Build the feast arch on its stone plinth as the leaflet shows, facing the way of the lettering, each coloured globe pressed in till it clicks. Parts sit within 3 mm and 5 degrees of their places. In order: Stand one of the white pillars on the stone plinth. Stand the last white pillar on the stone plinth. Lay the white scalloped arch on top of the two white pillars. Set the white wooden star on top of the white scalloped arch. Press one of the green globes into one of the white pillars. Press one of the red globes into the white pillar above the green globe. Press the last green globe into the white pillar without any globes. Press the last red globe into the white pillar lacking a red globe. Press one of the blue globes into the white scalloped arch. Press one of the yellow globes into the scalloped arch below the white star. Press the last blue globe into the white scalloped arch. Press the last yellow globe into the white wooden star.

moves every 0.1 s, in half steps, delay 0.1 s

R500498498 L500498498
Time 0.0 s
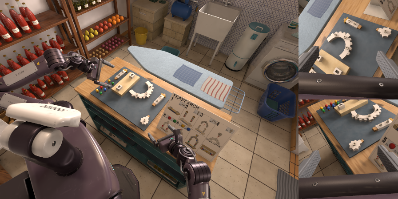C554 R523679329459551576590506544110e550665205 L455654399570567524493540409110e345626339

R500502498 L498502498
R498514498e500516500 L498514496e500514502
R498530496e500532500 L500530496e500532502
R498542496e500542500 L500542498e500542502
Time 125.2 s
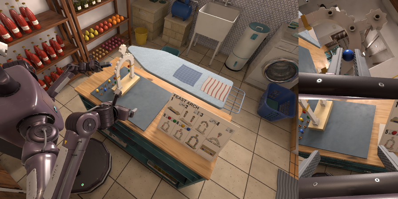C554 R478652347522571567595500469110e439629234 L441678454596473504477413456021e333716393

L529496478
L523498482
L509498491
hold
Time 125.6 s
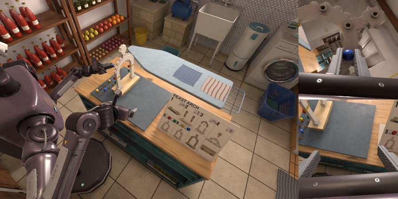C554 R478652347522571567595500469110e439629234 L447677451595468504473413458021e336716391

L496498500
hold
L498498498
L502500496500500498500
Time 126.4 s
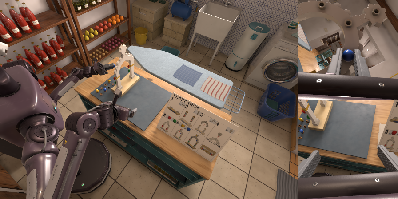C554 R478652347522571567595500469110e439629234 L448677450595468504472414458021e336716390

L506498496500500502500
L506498494502500504500
L506498494504500506500
L508498493507500508500
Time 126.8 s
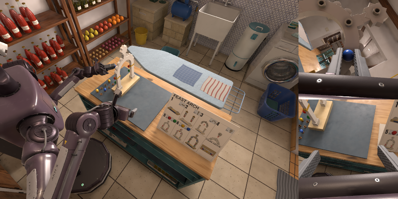C554 R478652347522571567595500469110e439629234 L451677448595470504475413457021e337716390

L508496493507500510500
L508496493507500510500
L508498493505500508500e508500503
L504498494
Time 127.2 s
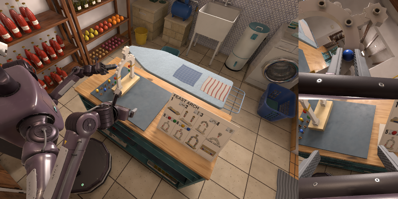C554 R478652347522571567595500469110e439629234 L453677447597476503480414453021e337716392

L502498496
hold
L500500498
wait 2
L494500502496502494500
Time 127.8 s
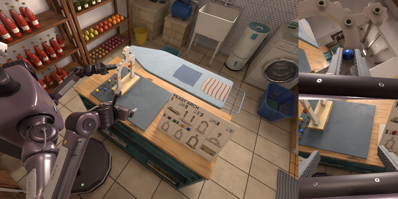C554 R478652347522571567595500469110e439629234 L453676447597477503481414452021e338716392

L486502507493502490500
L484502507493500490500
L486502507493500490500
L486502507495500492500
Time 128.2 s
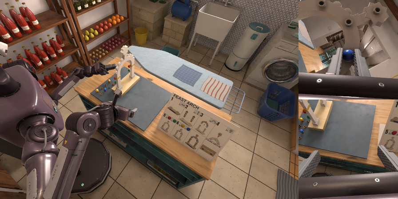C554 R478652347522571567595500469110e439629234 L451677448595470504475413457021e338716390

L486500507496500494500
L488500507495500492500
L488500507495500492500
hold
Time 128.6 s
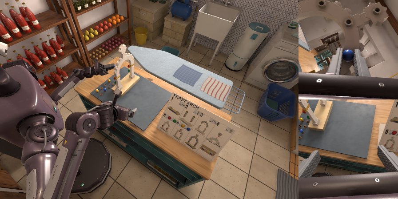C554 R478652347522571567595500469110e439629234 L449677449594466505470414460021e337716389

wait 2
L498498498
L500498498502500504500
L502498498
L502498498502500502514
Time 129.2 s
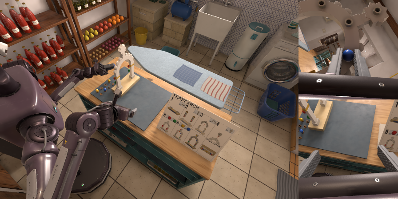C554 R478652347522571567595500469110e439629234 L449677449594467504472413459021e337716389

L498498498502500502510
hold
hold
hold
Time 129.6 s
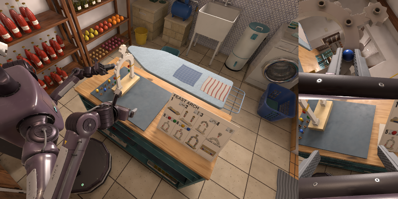C554 R478652347522571567595500469110e439629234 L449677449595468504473413458024e337716390

hold
hold
hold
L479500513
L462502525502500502500
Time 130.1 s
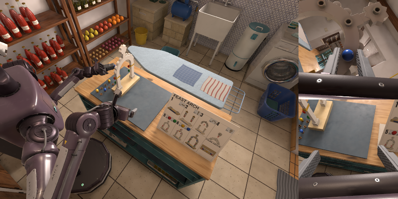C554 R478652347522571567595500469110e439629234 L448677450595468504473413458031e336716390

L460506525507500512500
L467512520511500521500e474496532
L475520516514502527500e475494538
L479522513516502531500e471492544
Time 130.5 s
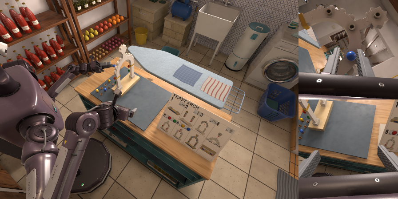C554 R478652347522571567595500469110e439628234 L441680454598481502485414451031e330716397

L481524511516500533500
L483526509516500531500
L482530507518502531500
L484530507518502531500
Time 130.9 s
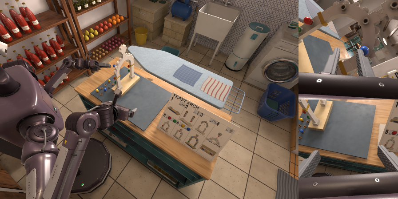C554 R478652347522571567595500469110e439628234 L437687457600506500505420440031e323713406

L484532505518502531500
L484534505518502531500
L484534505520500531500
L484536503520502531500e488486533
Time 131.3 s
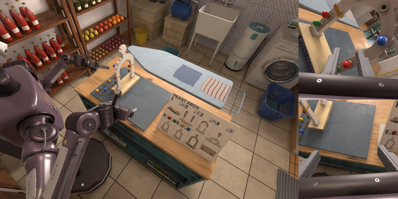C554 R478652347522571567595500469110e439628234 L435693458596526501520430431031e319710413

L482536505520502529500
L482538505520502529500
L480538505520502529500
L478538506522502529500
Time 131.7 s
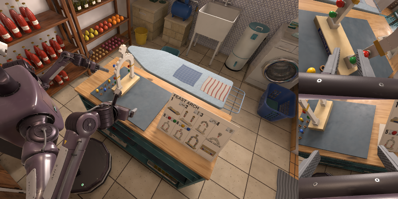C554 R478652347522571567595500469110e439628234 L431703459587549507534450420031e315705422

L478538506522502529500
L480540505522502529500
L480540505522502529500
L480540505522502529500e503490520
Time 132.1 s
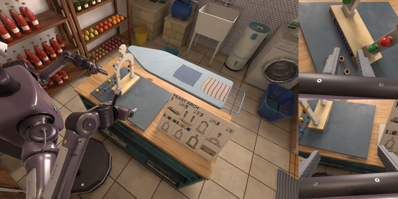C554 R478652347522571567595500469110e439628234 L427712461574565515541473413031e313701427

L482540507522502527500
L484540507522502525500
L490540507517502521500
L496540506513502517500
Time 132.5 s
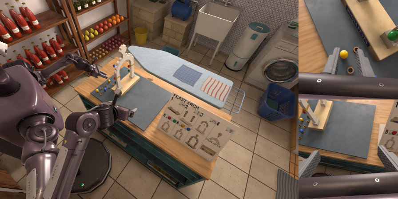C554 R478652347522571567595500469110e439628234 L424721462561575525543495410031e313700430

L502540506
L506536506502500502500
L504520502
L500506500
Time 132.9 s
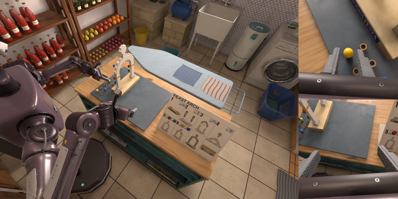C554 R478652347522571567595500469110e439628234 L425729464558577527542500409031e313700430

L498500498500500500500
L498498498
hold
L500500500
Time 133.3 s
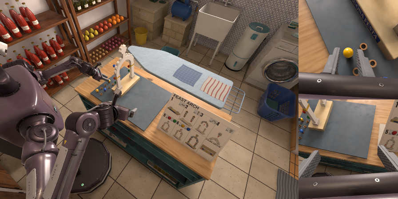C554 R478652347522571567595500469110e439628234 L425729463558577527542500409031e313700430

L504510502
L508520501e505508492
L508522501
L504520502
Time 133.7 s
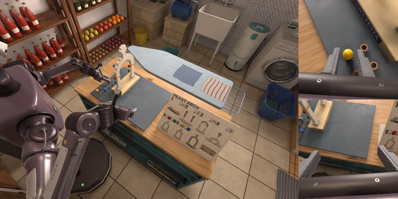C554 R478652347522571567595500469110e439628234 L427732464558577527542500409031e314701429

L502516502
L502514502
L502508500
hold
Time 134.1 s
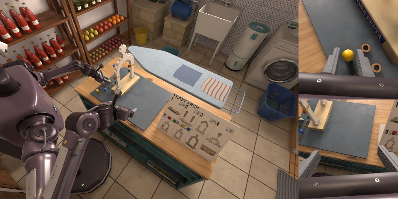C554 R478652347522571567595500469110e439628234 L428736464558577527542500409031e314701428

L498498500
L496498500500500500469
hold
hold
hold
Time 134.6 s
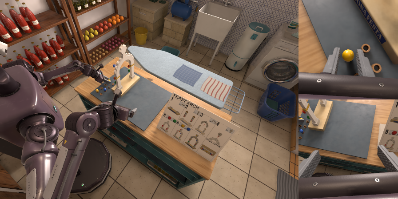C554 R478652347522571567595500469110e439628234 L428736464558577527542500409021e314701428

hold
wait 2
L498488500
L498478500
L498472498
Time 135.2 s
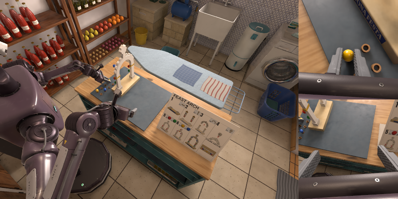C554 R478652347522571567595500469110e439628234 L428734465558577527542500409021e314701429

L498468498
L498466500e519502507
L498468500e519502507
L498480500e512502505
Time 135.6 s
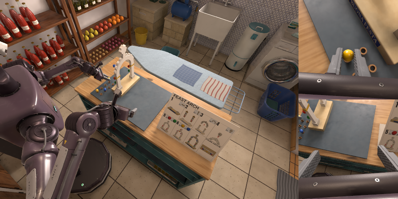C554 R478652347522571567595500469110e439628234 L428728465558577527542500409021e316701430

L498492500
hold
hold
hold
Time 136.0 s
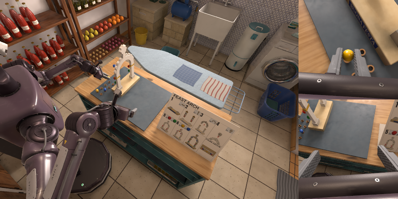C554 R478652347522571567595500469110e439628234 L428726465558577527542500409021e318701431

hold
hold
L500500498
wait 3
L504486502495500492500
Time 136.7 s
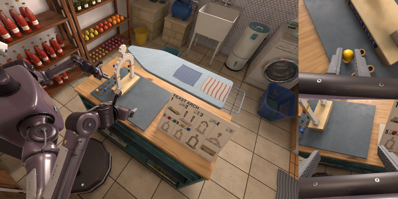C554 R478652347522571567595500469110e439628234 L428726464558577527542500409021e318701431

L510472503489498485500
L516458503483498479500
L520450505478498473500
L521446507478496471500
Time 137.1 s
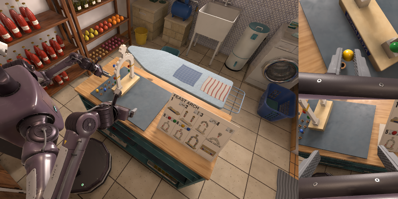C554 R478652347522571567595500469110e439628234 L432718465569570519542482411021e319702430

L519444507478496471500e518510493
L519442507476498472500e521512490
L519442507476498470500
L519444507478498469500
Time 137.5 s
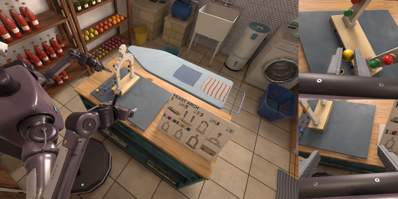C554 R478652347522571567595500469110e439628234 L437705467583555509538458418021e323704429

L517444507480498469500
L516444505478498469500
L516446505478498469500
L514446505480498469500
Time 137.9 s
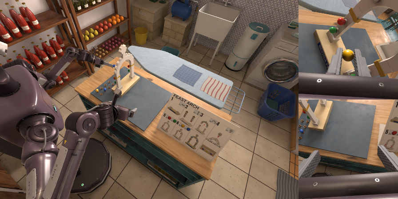C554 R478652347522571567595500469110e439628234 L441693469593536503527437427021e327706426

L514448505480498469500e529516478
L514450505480498467500e532518476
L514452505482498467500e530516474
L512454503482498467500e530514474
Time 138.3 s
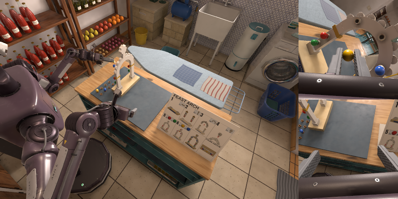C554 R478652347522571567595500469110e439629234 L444682470599513501511422438021e333709421

L512456501482500467500e532512472
L514460499482500467500
L514464497484498467500
L514468495484498467500
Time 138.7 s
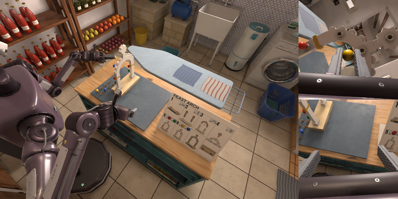C554 R478652347522571567595500469110e439628234 L448673470599488501490414449021e339712414

L516472493484500469500
L519478491486500475500
L523484486491498481500
L527488480495498488500
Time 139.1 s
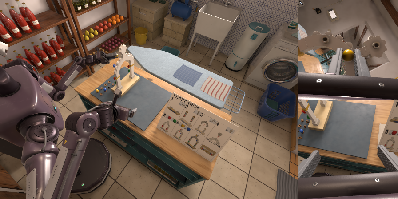C554 R478652347522571567595500469110e439628234 L453669468595469504474413458021e346714407

L529494478
L517498487
L504500496
hold
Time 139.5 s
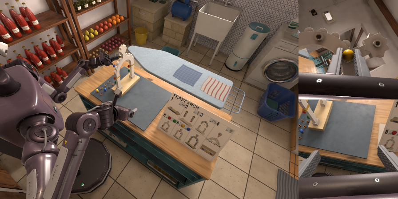C554 R478652347522571567595500469110e439628234 L457668465594467504472413458021e349714405

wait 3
L496500500
hold
hold
L496498500
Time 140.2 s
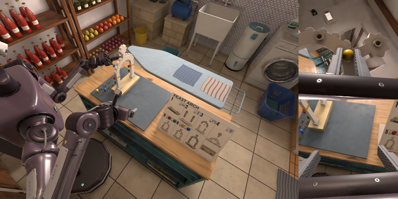C554 R478652347522571567595500469110e439628234 L457668465594468504472413458021e349714405

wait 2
L498498498
L500496496
L502498494e512500497
L504498494
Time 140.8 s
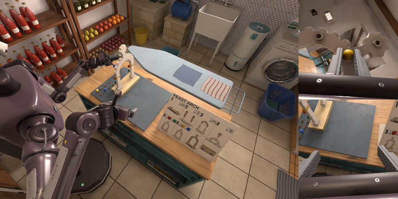C554 R478652347522571567595500469110e439628234 L457668464595468504472413458021e349714405

L506498496
L506498496
L506498494502502502500
L507498491504502506500
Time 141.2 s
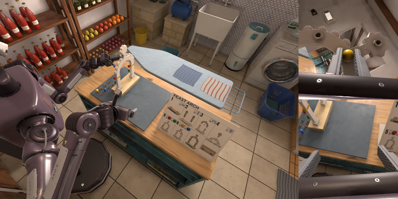C554 R478652347522571567595500469110e439629234 L459668463595468504472413458021e350714404

L509496491505500508500
L511496489507500510500
L513496489507500512500
L513496489507500512500
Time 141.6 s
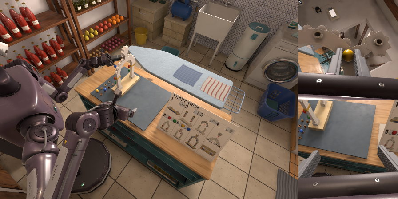C554 R478652347522571567595500469110e439629234 L463668461597475502479414454021e351713406

L507498491
L504498496502500502500
hold
hold
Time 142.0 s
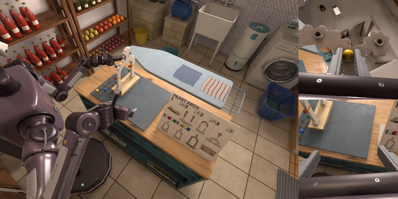C554 R478652347522571567595500469110e439629234 L464667460598479502482414452021e351713408

L490500503496500494500
L483500509493500488500
L479502511493500488500
L481500511493500488500
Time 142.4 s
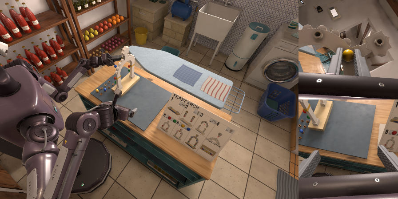C554 R478652347522571567595500469110e439629234 L461668462596473503477414455021e350714406

L483500509493500490500
L485500509493500492500
L486500507495500492500
L488500505495500492500
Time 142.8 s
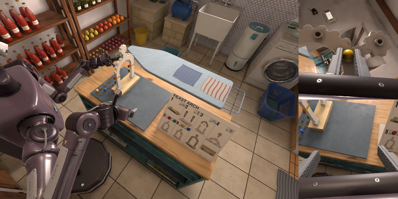C554 R478652347522571567595500469110e439629234 L459668464594467504472413459021e350714404

L490498503
hold
hold
hold
L500498500502500500500
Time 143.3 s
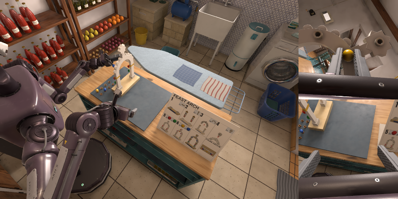C554 R478652347522571567595500469110e439629234 L458668464594465505470413460021e349714403

L502498498502500502500
L502496496502500504500e508498501
L500496496502500502514
L500498498500500500510
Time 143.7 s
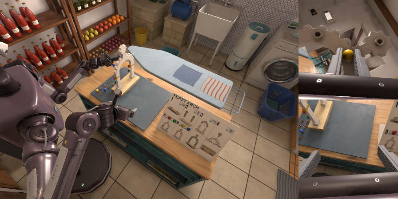C554 R478652347522571567595500469110e439629234 L459668463594467504472413459021e350714404

hold
hold
hold
hold
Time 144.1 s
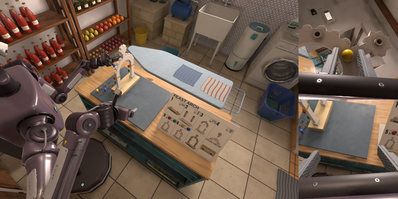C554 R478652347522571567595500469110e439629234 L459668463594467504472413459031e350714404

hold
L496498500
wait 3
L477500512
L459502523502500504500
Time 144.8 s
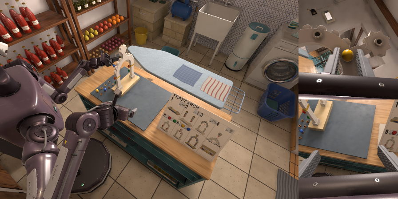C554 R478652347522571567595500469110e439629234 L457668464594467504472413459031e349714404

L457508521507500514500
L463514511511502521500
L468520502514502527500
L472526496516500531500
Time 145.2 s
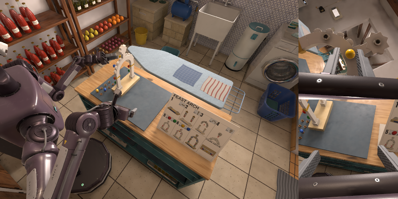C554 R478652347522571567595500469110e439629234 L449671467598482502485413452031e341713410

L471530490516500533500e466492524
L471532486516500531500
L473534484516500531500
L473536482518502531500
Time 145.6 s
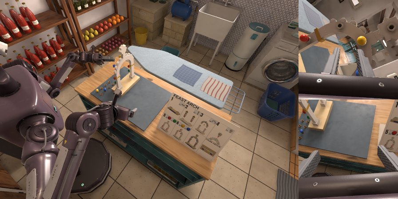C554 R478652347522571567595500469110e439628234 L444679464600506501506419442031e333712415

L472538478518502531500
L472540474518502531500
L472542472518502531500
L472544470518502531500e475490512
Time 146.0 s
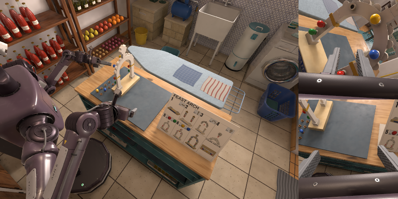C554 R478652347522571567595500469110e439628234 L438688459596529503523431431031e324709418

L472544468520502531500e477492510
L472544466520502531500e477492510
L469546464520502531500
L469548464522504529500e461480517
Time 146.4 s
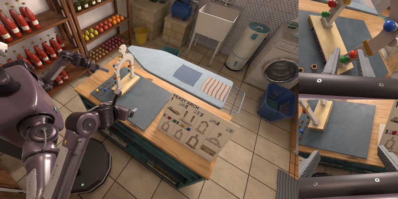C554 R478652347522571567595500469110e439629234 L433697453588548507535447422031e320708419

L468550466522504529500e453472523
L466550466522504529500e463478519
L466550466522504527500
L468552466522504527500
